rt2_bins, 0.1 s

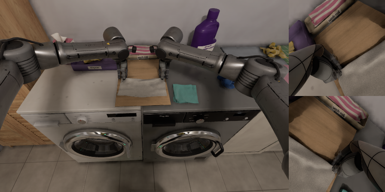R 727 -101 32, -41 0 -91, 91 1 -41, 0, tips 19 50 132, 26 62 136, 6 60 134, -11 56 131. L 725 115 32, -41 0 -91, -91 -1 41, 0, tips 18 -48 132, 25 -62 135, 6 -60 135, -11 -56 131. Base. Head 0 49. Camera 136 0 553, 65 0 -76, 0 -100 0

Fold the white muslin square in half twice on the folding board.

0 128 128 129 128 128 128 255 128 127 129 128 128 128 128 128 128 128 128 128 128 128 129 128 128 128 255 128 129 129 128 128 129 128 128 128 128 127 128 128 128 128 128 128
